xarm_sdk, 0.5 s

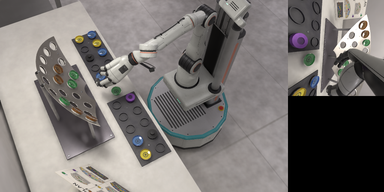R 611 -21 986, 34 -70 -63, 87 48 -7, 85, tips 22 13 176, 34 120 178, 9 120 178, -14 57 94, -30 56 84. Base. Camera 887 903 2254, -26 -47 -84, -88 48 0
arm.set_servo_cartesian([611.2, -20.7, 986.5, -174.0, 50.6, 123.5])
arm.set_gripper_position(533)
arm.move_thumb(21.6, 13.1, 176.5)
arm.move_index(33.7, 120.2, 178.2)
arm.move_middle(9.1, 119.5, 177.8)
arm.move_ring(-13.7, 56.8, 93.7)
arm.move_little(-30.3, 55.7, 83.9)
base.move(0.0, 0.0, 0.0)

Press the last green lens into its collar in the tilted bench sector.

arm.set_servo_cartesian([604.4, -9.2, 977.3, -174.5, 47.5, 122.9])
arm.set_gripper_position(481)
arm.move_thumb(21.6, 15.7, 176.5)
arm.move_index(33.6, 118.4, 178.1)
arm.move_middle(9.1, 117.9, 177.8)
arm.move_ring(-13.8, 56.8, 93.7)
arm.move_little(-29.7, 55.5, 84.2)
base.move(0.1, -0.2, 0.0)
